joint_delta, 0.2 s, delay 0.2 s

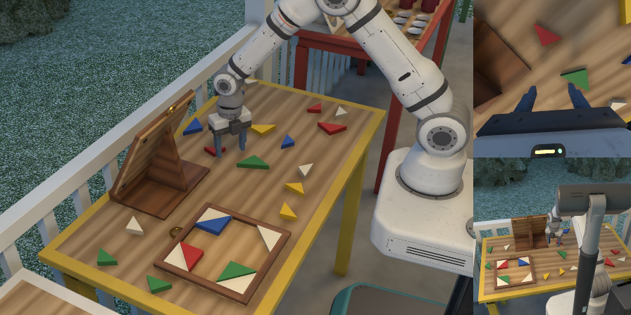R joints -1 38 104 0 39 43, 595 7 78, 0 0 -100, -67 -74 0, 63. Torso joints 505. Base. Camera 142 1140 960, 29 -75 -60, -94 -35 -1

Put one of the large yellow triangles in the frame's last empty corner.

R584538420494541402500 B500500500
